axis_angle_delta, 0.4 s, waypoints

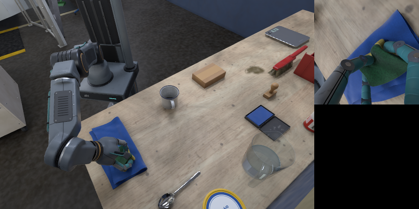R 548 347 50, -47 32 -83, 68 -46 -56, 46, tips 0 7 143, 39 20 146, -37 20 146. Camera 810 558 662, -62 -17 -76, -19 98 -6

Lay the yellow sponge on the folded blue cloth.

position: 0.0 0.0 -0.6; gripper: 3.0; thumb: 0.0 0.4 -0.3; index: -1.0 -0.3 -0.1; middle: 1.0 -0.4 -0.2
